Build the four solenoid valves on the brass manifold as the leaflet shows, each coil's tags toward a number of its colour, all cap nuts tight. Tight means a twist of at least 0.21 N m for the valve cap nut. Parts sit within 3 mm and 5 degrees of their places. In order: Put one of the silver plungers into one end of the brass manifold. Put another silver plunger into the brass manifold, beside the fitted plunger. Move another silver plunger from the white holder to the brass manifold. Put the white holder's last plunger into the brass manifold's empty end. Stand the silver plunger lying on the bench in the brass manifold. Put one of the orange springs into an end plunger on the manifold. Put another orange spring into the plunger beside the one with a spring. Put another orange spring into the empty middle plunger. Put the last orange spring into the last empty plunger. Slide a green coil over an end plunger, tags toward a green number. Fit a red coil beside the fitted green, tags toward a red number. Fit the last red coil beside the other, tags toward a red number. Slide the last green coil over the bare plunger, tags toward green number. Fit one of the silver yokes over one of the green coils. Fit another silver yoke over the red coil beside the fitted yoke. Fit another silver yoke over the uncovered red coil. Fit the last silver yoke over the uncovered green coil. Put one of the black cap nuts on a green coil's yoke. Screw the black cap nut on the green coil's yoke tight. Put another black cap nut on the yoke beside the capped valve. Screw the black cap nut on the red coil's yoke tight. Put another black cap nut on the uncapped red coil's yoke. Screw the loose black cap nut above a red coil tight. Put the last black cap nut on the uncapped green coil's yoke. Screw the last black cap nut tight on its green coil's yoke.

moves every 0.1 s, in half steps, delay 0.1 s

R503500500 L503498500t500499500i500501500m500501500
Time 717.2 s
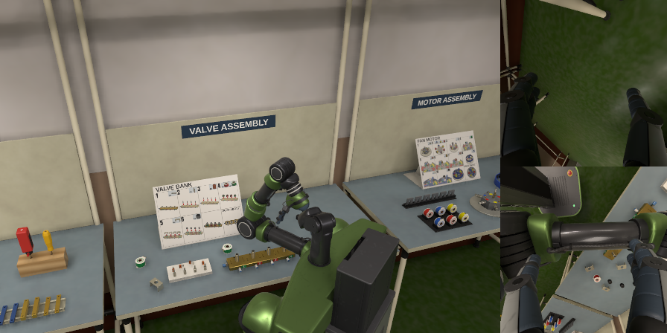C529 R542740565500600500418500558126t500425646i512574647m488574647e500762597 L354889491454588513570545445126t500575645i512426647m488426647e449826468

R508498513497510498500 L507502483505484503500t500491500i500509500m500509500
R518494533491524491500 L515508454513460509500t500488500i500512500m500512500
R532490552487538488500 L528514429521440512500t500489500i500511500m500511500
R541490563483546486500 L538514416524428515500t500489500i500511500m500511500
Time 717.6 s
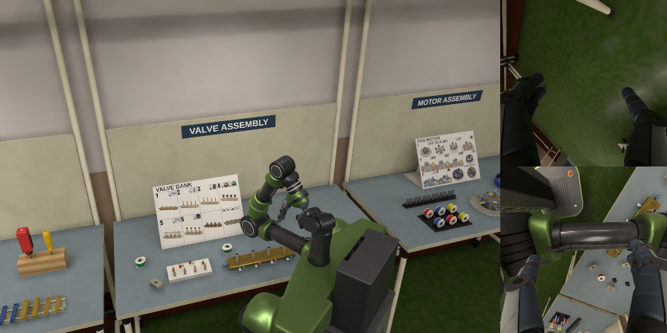C529 R543739568503600497424505565126t500425646i512574647m488574647e504763602 L355890487450586510576549458112t500565646i512436647m488436647e452829466

R550490568480550486500 L550514410525424513500t500489500i500511500m500511500
R557490568480552486500 L558512409526424511500t500489500i500511500m500511500
R564488565479552488500 L572510414527424507500t500489500i500511500m500511500
R570490560478552489500 L584506417528424505500t500489500i500511500m500511500
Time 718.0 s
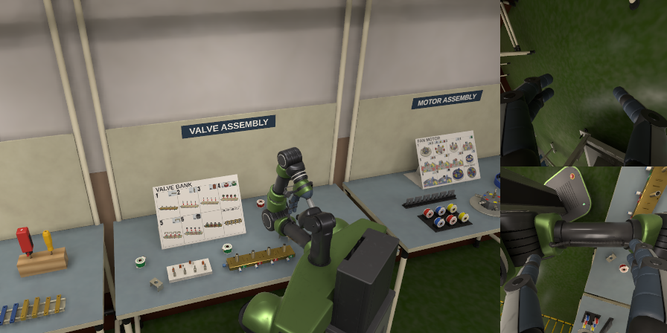C529 R553737582509598481451521585126t500425646i512574647m488574647e533770622 L365893469441581496580559509083t500551646i512450647m488450647e469841455

R578492556477552491500 L595502423528424503500t500489500i500511500m500511500
R583494552477552494500 L601498427529424501500t500489500i500511500m500511500
R588496548476552495500 L608494435530424499500t500489500i500512500m500512500
R593498542475552497500 L616490445532424496500t500488500i500512500m500512500
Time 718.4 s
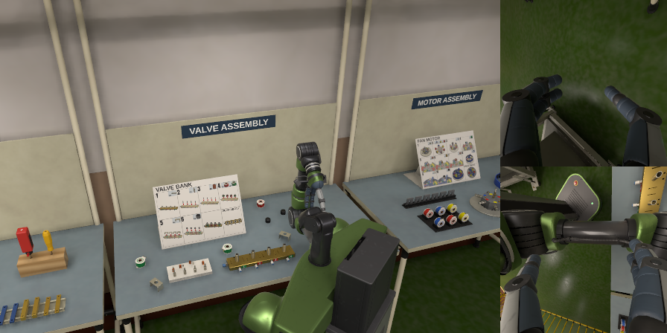C529 R565736590505594466478534591126t500425646i512574647m488574647e555775629 L380893457445582485567555549060t500539646i512462647m488462647e482847451

R596502534476550500500 L627484456532426493500t500488500i500512500m500512500
R597504525477546501500 L633476465534428490500t500487500i500513500m500513500
R586504517482540502500 L625472476531436490500t500487500i500513500m500513500
R570502508486530502500 L604472486527446490500t500495499i500504499m500504499
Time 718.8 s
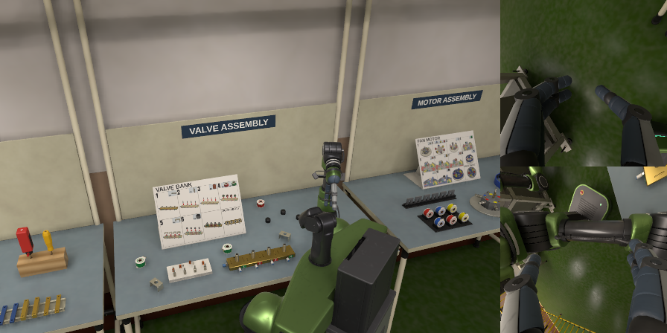C529 R582736596493587452505548587126t500425646i512574647m488574647e583781629 L403889449457588479538539584031t500524646i512477647m488477647e502850448

R545500503492520501500 L569480493517464493500t500487495i500510497m500510497
L535490496t500495499i500504499m500504499
L511498498504494498500t500489497i500509498m500509498
Lt500503502i500500501m500500501
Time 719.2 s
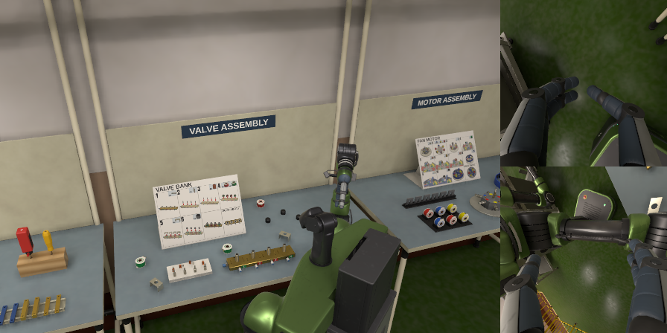C529 R589737597486585449515553583126t500425646i512574647m488574647e596783626 L415886448464591480521529593011t500514644i512485645m488485645e514851449

Lt500497499i500503499m500503499
Lt500506502i500497501m500497501
Li500498501m500498501
hold
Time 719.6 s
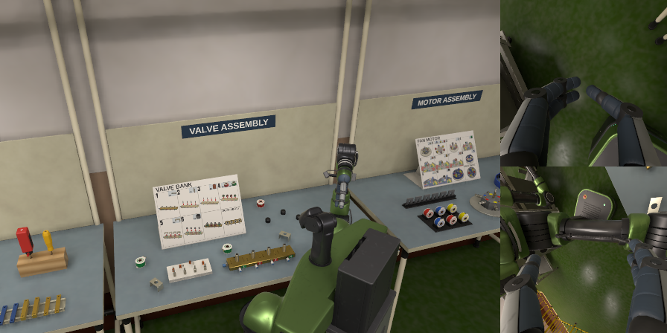C529 R589737597486585449515553583126t500425646i512574647m488574647e596783626 L415886448464591481521528594010t500514644i512486645m488486645e514851449

R501498496 L501500496
R502498494
hold
hold
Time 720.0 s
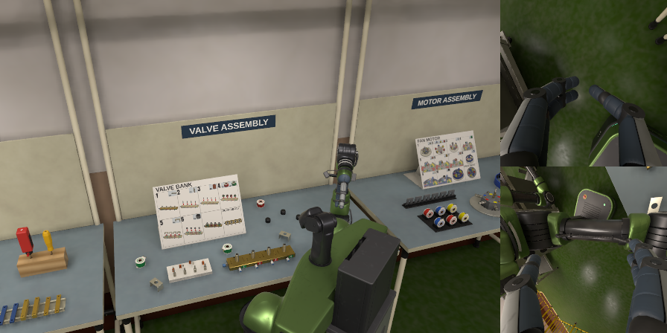C529 R589737597486585449515553584126t500425646i512574647m488574647e596783626 L415886448464591481521528593015t500517645i512485646m488485646e514851449

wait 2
R500496497 L498498499
R500490497e500492500 L498492499e500492500
R500482497e500484500 L501484498e500484500
R501474496e500476500 L501474498e502474501
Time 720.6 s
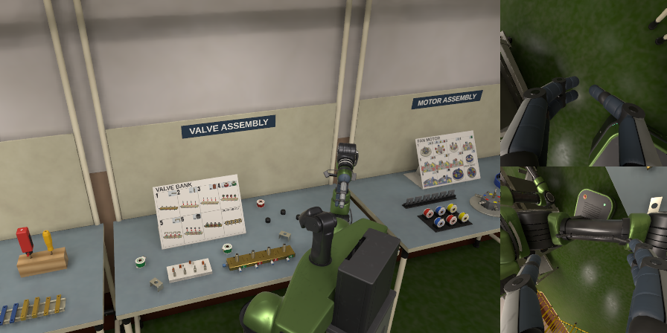C529 R589736597486585449515553583126t500425646i512574647m488574647e596783626 L414885448464591481521528593015t500517645i512485646m488485646e514850449

R501466496e500468500 L501466498e500466500
R502458497e500458500 L500458497e500458500
R501448498e500450500 L500450497e500452500
R500440497e500442503 L500442497e498450499
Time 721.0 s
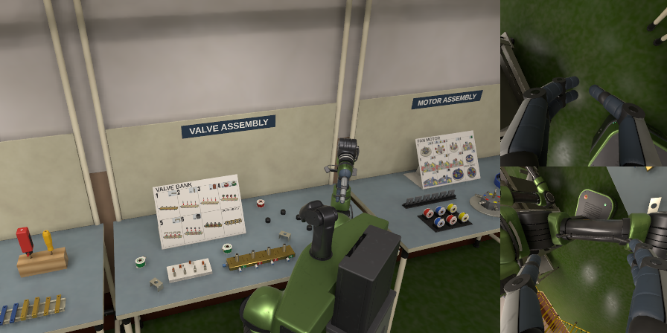C529 R589728597486585449515553584126t500425646i512574647m488574647e596775626 L415878448464591481521528593015t500517645i512485646m488485646e514843449

R500438497e500442503 L501440498e497450500
R501442496e500444503 L500442500e498450499
R501446496e500448500 L500448500e500450500
R501450496e500450500 L501450498e500450500
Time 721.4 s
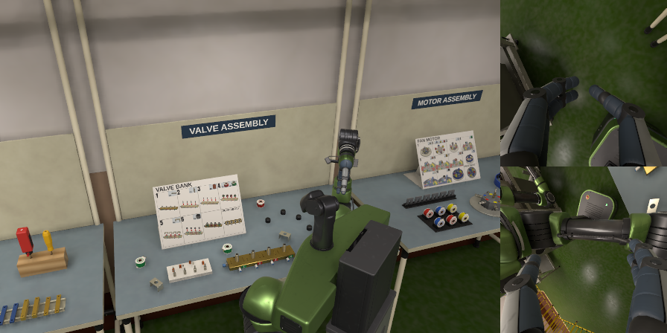C529 R589718597486585449515553584126t500425646i512574647m488574647e596764626 L415867448464591481521528594015t500517645i512485646m488485646e514834449

R501450496e500452500 L500452497e500450500
R501448496e500450500 L500450497e500450500
R500450497e500450500 L500450497e500450500
R500448497e500450500 L501448498e500450500
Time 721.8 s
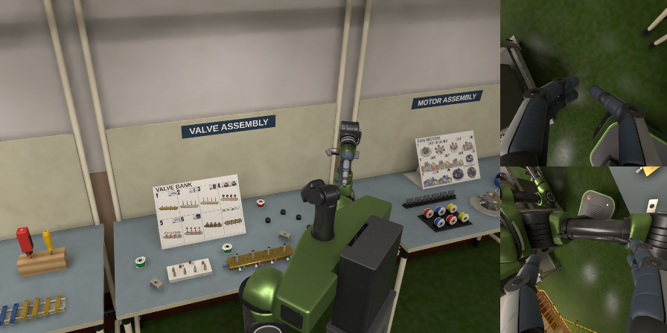C529 R589710597486585449515553584126t500425646i512574647m488574647e596758626 L415860448464591481521528594015t500517645i512485646m488485646e514827449

R501450498e500452500 L501450498e500450500
R502450497e500452500 L501452498e500450500
R501448496e500450500 L501450498e500450500
R501448496e500450500 L500450497e500450500
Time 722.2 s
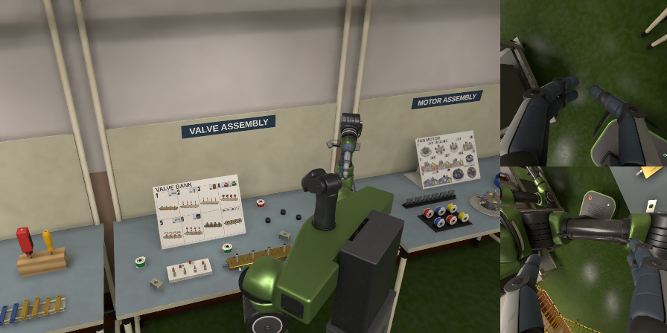C529 R589701597486585449515553584126t500425646i512574647m488574647e596749626 L415851448464591481521528593015t500517645i512485646m488485646e514818449

R501448496e500450500 L500450497e500450500
R501450496e500452500 L500452497e500450500
R501448496e500450500 L501450498e500450500
R501448496e500450500 L501450498e500450500
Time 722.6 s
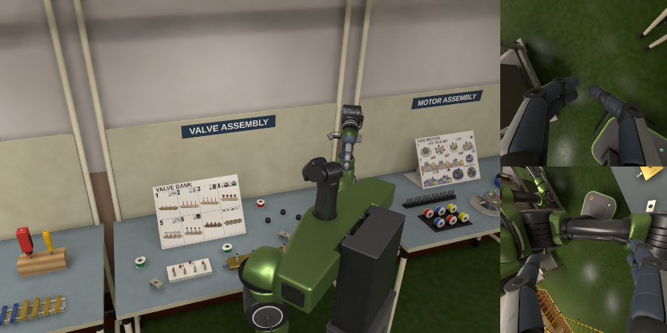C529 R589692597486585449515553584126t500425646i512574647m488574647e596740626 L415842448464591481521528594015t500517645i512485646m488485646e514809449

R500450497e500450500 L501450498e500450500
R500448497e500450500 L500450497e500450500
R501450496e500450500 L500450497e500450500
R501448496e500450500 L500450497e500450500
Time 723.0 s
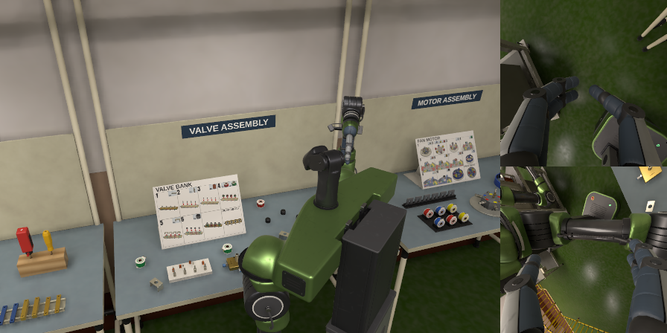C529 R589683597486585449515553584126t500425646i512574647m488574647e596731626 L415833448464591481521528593015t500517645i512485646m488485646e514800449

R501450496e500452500 L501452498e500450500
R501450496e500450500 L501450498e500450500
R501450496e500452500 L501450498e500450500
R501450496e500452500 L500450497e500450500
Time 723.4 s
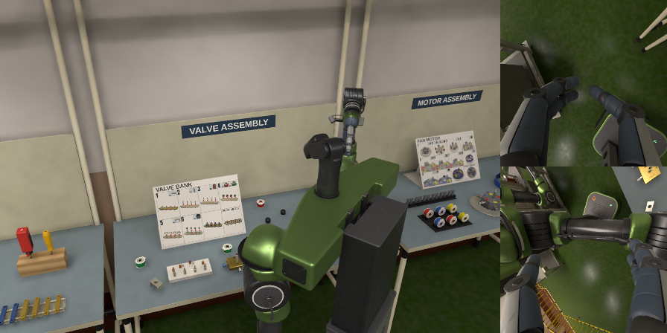C529 R589675597486585449515553584126t500425646i512574647m488574647e596722626 L415824448464591481521528594015t500517645i512485646m488485646e514791449

R501448496e500450500 L500450497e500450500
R501448496e500450500 L500450497e500450500
R501448496e500450500 L501450498e500450500
R502450497e500450500 L501452498e500450500
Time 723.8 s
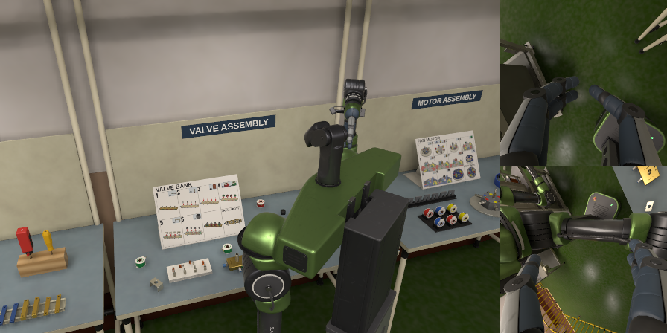C529 R589666597486585449515553584126t500425646i512574647m488574647e596713626 L415815448464591481521528593015t500517645i512485646m488485646e514782449

R501450498e500452500 L501452498e500450500
R500450497e500452500 L500452497e500450500
R501454496e498454499 L500454497e500450500
R501460496e500462497 L500460497e503450500
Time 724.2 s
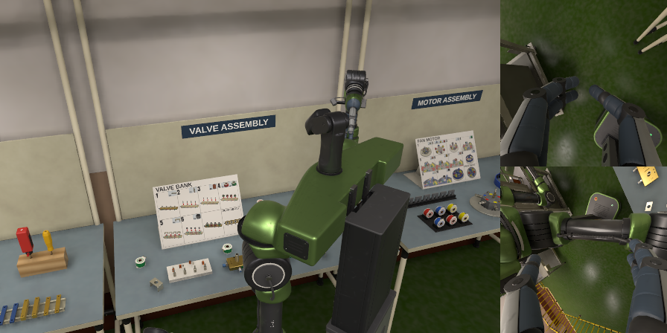C529 R589657597486585449515553584126t500425646i512574647m488574647e596705626 L415807448464591481521528593015t500517645i512485646m488485646e514774449

R501468496e500470497 L500470497e503460500
R501478496 L501480498e503474500
Le500488500
L501494498
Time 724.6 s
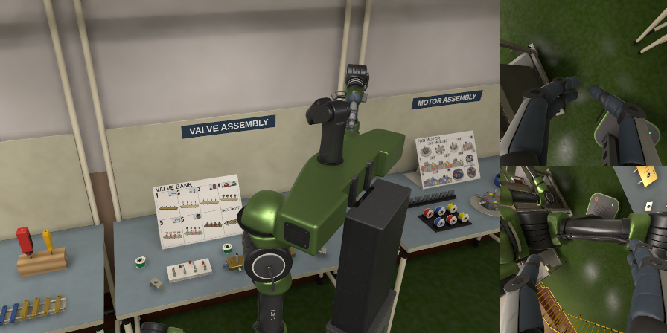C529 R589652597486585449515553584126t500425646i512574647m488574647e596699626 L415802448464591481521528593015t500517645i512485646m488485646e514766449

hold
R501496496
hold
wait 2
B503499495
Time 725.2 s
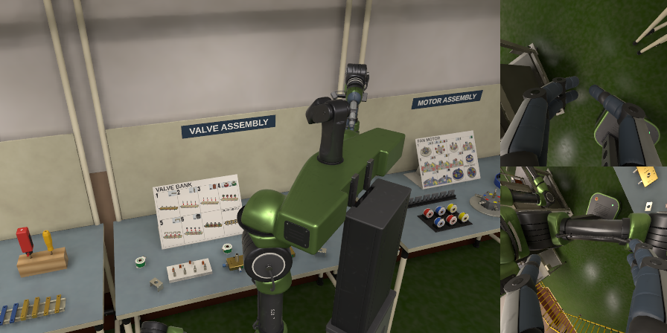C529 R589652597486585449515553584126t500425646i512574647m488574647e596698626 L415801448464591481521528593015t500517645i512485646m488485646e514766449

B510497484
B518495471
B526492460
B533490449
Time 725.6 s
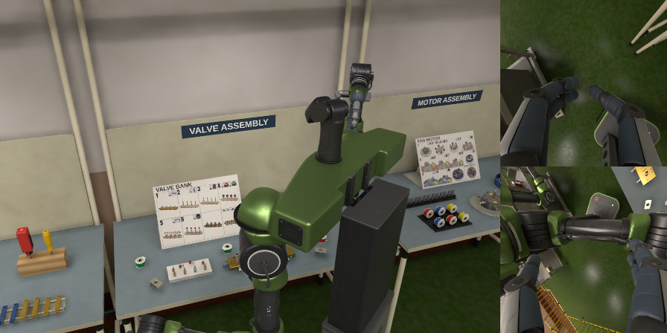C529 R593651597484585450519553583126t500425646i512574647m488574647e600698627 L411801457463591483526528592015t500517645i512485646m488485646e510766454

B539488440
B543486433
B545485429
B546484426
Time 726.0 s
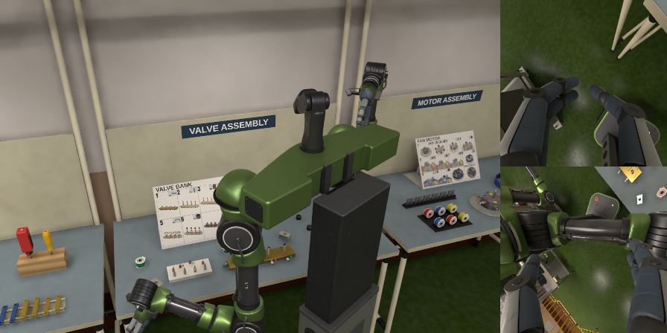C529 R602652605475585453533553578126t500425646i512574647m488574647e616698632 L398801499461591489542528586015t500517645i512485646m488485646e496766477

L502498497 B546484426
B545485428
B542486433
B538487440
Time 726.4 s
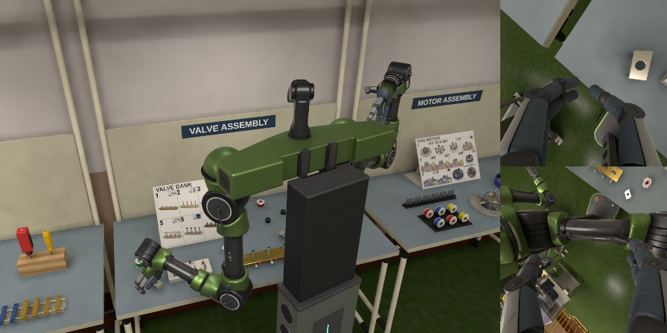C529 R617652610465585460550553569126t500425646i512574647m488574647e636698632 L395801552460591498560528575015t500517645i512485646m488485646e485766509

B532490449
B525493459
B518495471
B510497484
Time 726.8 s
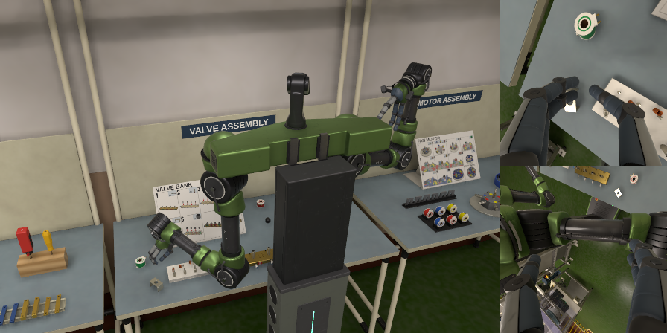C529 R629652611459585466561553559126t500425646i512574647m488574647e652698630 L400801592460591505572529563015t500517645i512485646m488485646e481766536

hold
hold
hold
hold
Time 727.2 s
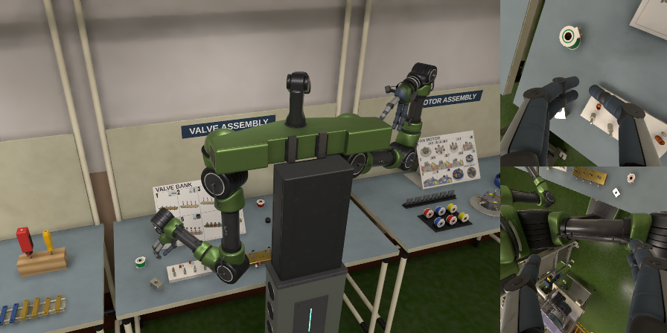C529 R630652610458585467562553558126t500425646i512574647m488574647e653698630 L401801596460591506573528562015t500517645i512485646m488485646e481766537

hold
L516504484502480484500
L533508467505460469500
L547510455507446459500
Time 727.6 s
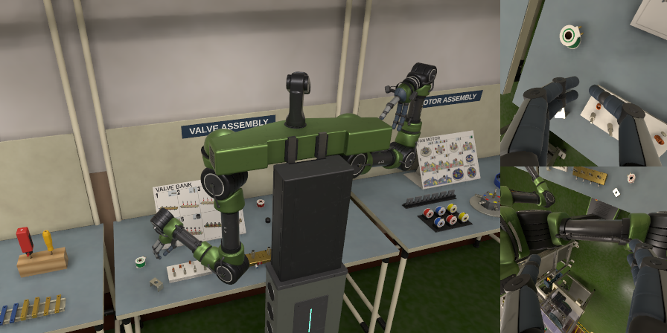C529 R630652611458585467562553558126t500425646i512574647m488574647e653698630 L401801595462592505572527564015t500517645i512485646m488485646e481766537

L551508456508444454500
L554504462507446453500
L550502472504452456500
L534502483502468470500
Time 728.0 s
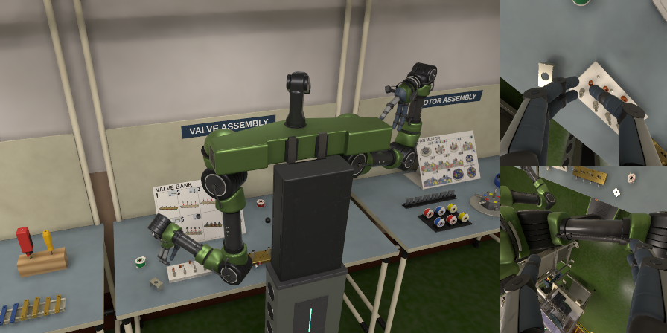C529 R630652610458585467562553558126t500425646i512574647m488574647e653698630 L412803587490600500548504588015t500517645i512485646m488485646e485765536

L517504490
hold
L501504496
hold
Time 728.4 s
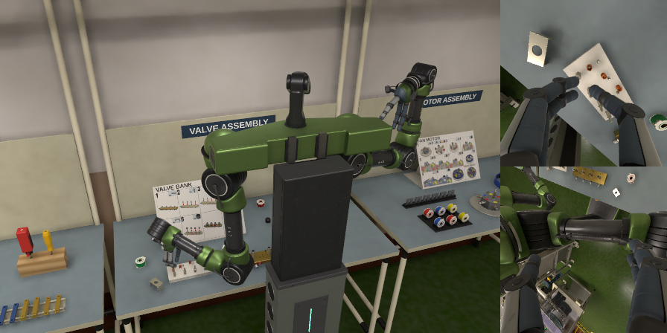C529 R630652611458585467562553558126t500425646i512574647m488574647e653698630 L416804586500600500539500592015t500517645i512485646m488485646e486765536

hold
hold
L494518491500498500500
L490534486
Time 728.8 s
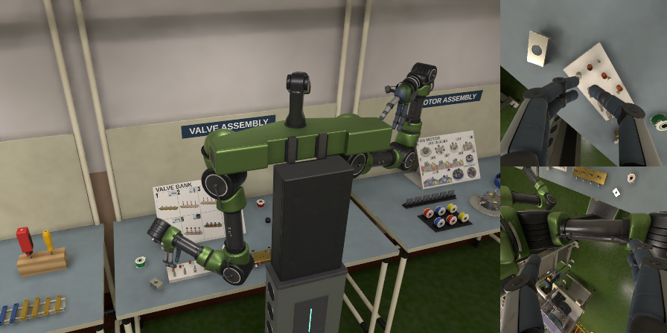C529 R630652611458585467562553558126t500425646i512574647m488574647e653698630 L416804586500600500539500592015t500517645i512485646m488485646e486765536

L493544485
L497544490
L499540494
L498538496
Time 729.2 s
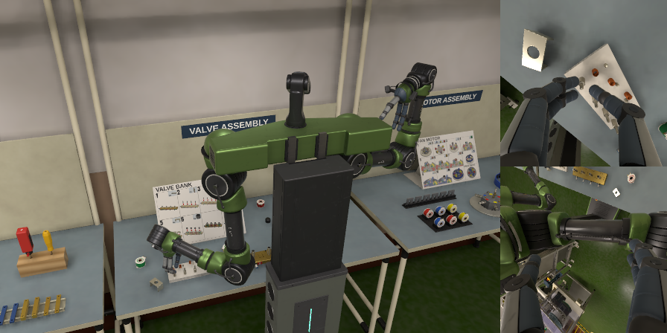C529 R630652611458585467562553558126t500425646i512574647m488574647e653698630 L415811584500600500538500593015t500517645i512485646m488485646e487765535

L500530497
L500522497
L501512496
hold
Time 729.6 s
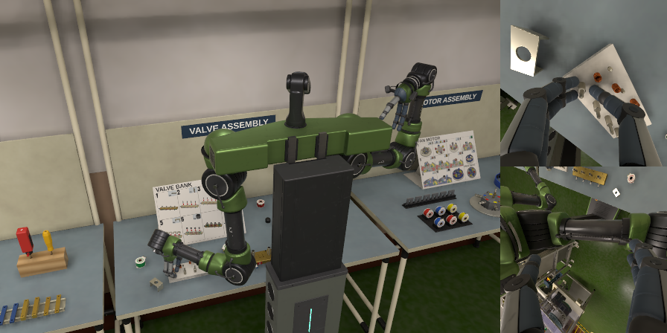C529 R630652611458585467562553558126t500425646i512574647m488574647e653698630 L415817584500600500538500592015t500517645i512485646m488485646e488765535

hold
L498500499
hold
Lt500497500i500503500m500503500
Lt500496500i500504500m500504500
Lt500496500i500504500m500504500
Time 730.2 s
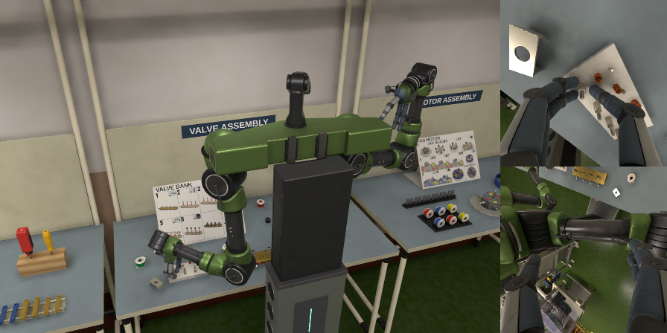C529 R630652611458585467562553558126t500425646i512574647m488574647e653698630 L415817584500600500538500593014t500516645i512485646m488485646e488765535

Lt500496500i500504500m500504500
Lt500496500i500504500m500504500
Lt500496500i500504500m500504500
Lt500496500i500505500m500505500
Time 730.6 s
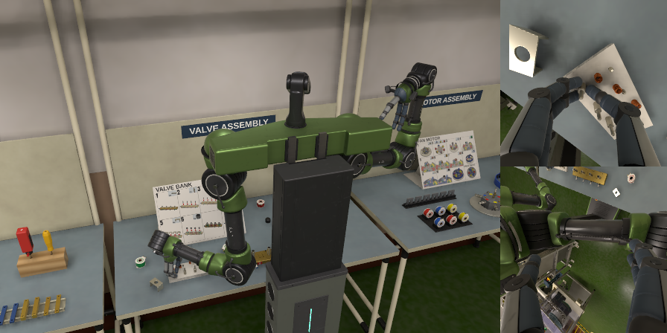C529 R630652611458585467562553558126t500425646i512574647m488574647e653698630 L415817584500600500538500593004t500511645i512490646m488490646e488765535

Lt500501500i500505500m500499500
Lt500498499i500501499m500501499
Li500499499
Lt500496499i500500499m500503499
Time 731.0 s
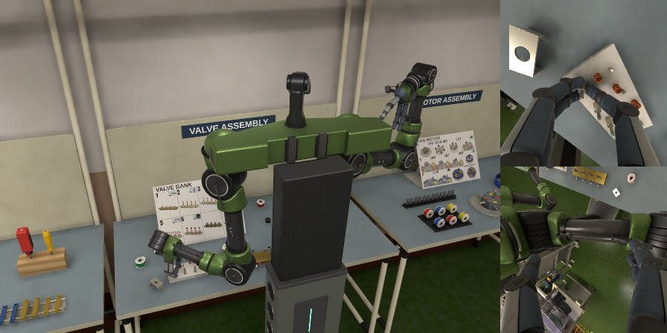C529 R630652611458585467562553558126t500425646i512574647m488574647e653698630 L415817584500600500538500593002t500511646i512493647m488491647e488765535

hold
hold
L500484497
L500464497
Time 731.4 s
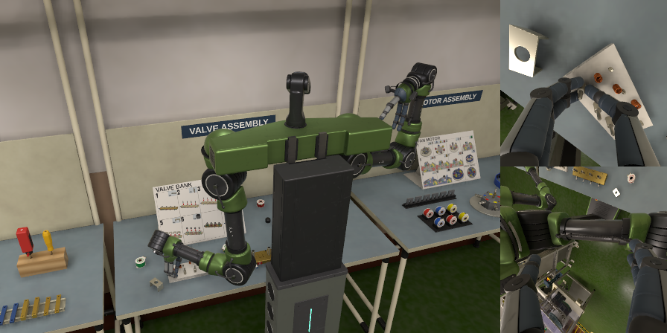C529 R630652611458585467562553558126t500425646i512574647m488574647e653698630 L415817584500600500538500593001t500510646i512492646m488491647e488765535

L508440499500500503500
L524426505
L559424517498500503500
L593432532495500504500
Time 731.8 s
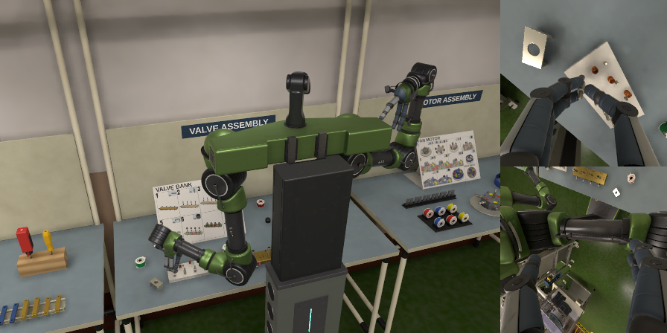C529 R630652611458585467562553558126t500425646i512574647m488574647e653698630 L417808584499600500538500593001t500510646i512492647m488491647e489765534

L618452545491502499500
L628468552489508495500
L633484555494526498500
L633492551498548506500
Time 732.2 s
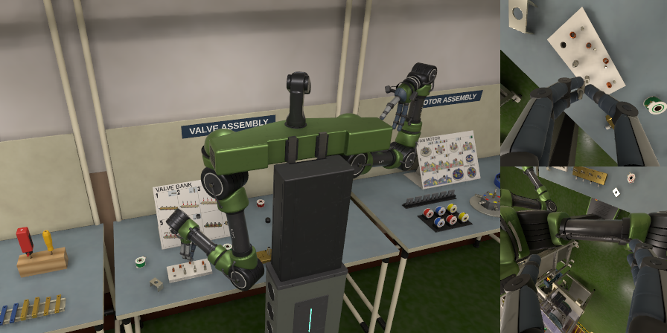C529 R630652611458585467562553558126t500425646i512574647m488574647e653698630 L436798591498600495539505592001t500510646i512492647m488491647e494763526

L623496534506564509500
L609498516513572509500
L594500503520574507500
L586504497523574502500
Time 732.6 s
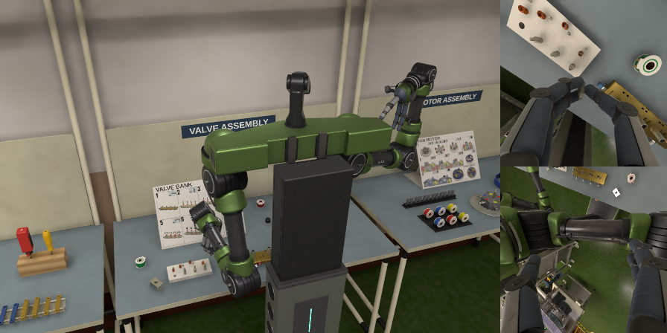C529 R630652611458585467562553558126t500425646i512574647m488574647e653698630 L460797599490600500571507570001t500510646i512492647m488491647e491760511

L587504496526572499500
L591506496524570497500
L584512496520558500500
L568520497516544502500
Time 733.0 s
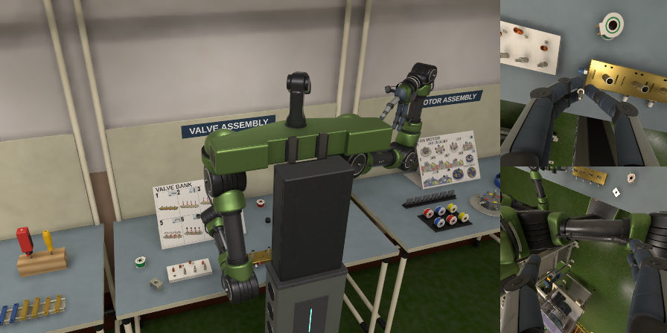C529 R630652611458585467562553558126t500425646i512574647m488574647e653698630 L473798599492598516592501538001t500510646i512492647m488491647e490758504

L543518499509526501500
L520512502
L506506502
L502504501501500498500
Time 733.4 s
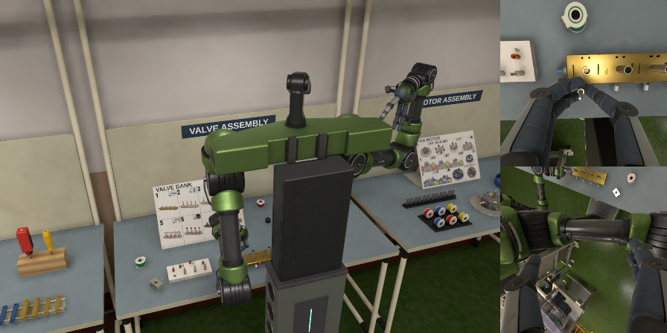C529 R630652611458585467562553558126t500425646i512574647m488574647e653698630 L483800599495597523598501519001t500510646i512492647m488491647e485756499

hold
hold
hold
L500504517499498504500
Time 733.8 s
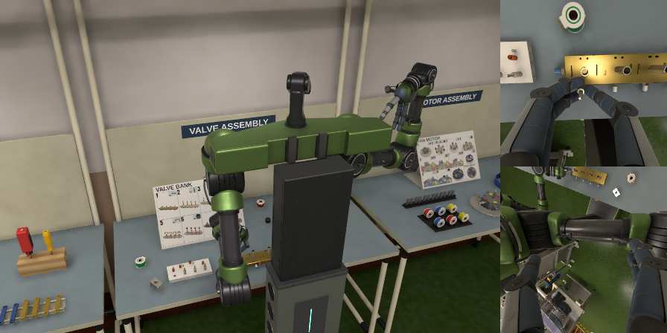C529 R630652611458585467562553558126t500425646i512574647m488574647e653698630 L483801600495597524598500519001t500510646i512492647m488491647e485756499

L503508534497496508500
L503510534497496508500
L502510518
L499508504
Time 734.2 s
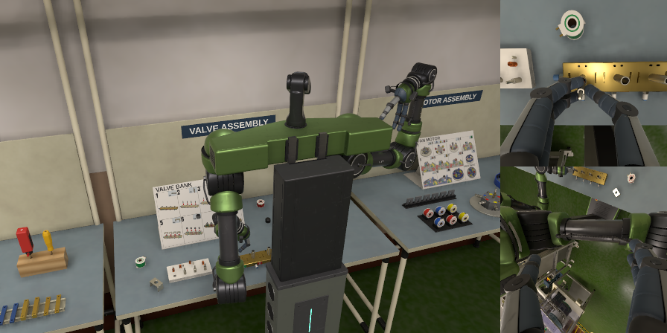C529 R630652611458585467562553558126t500425646i512574647m488574647e653698630 L484803605491597522598504521001t500510646i512492647m488491647e481759504

L498506499
hold
L498504499
L500504500
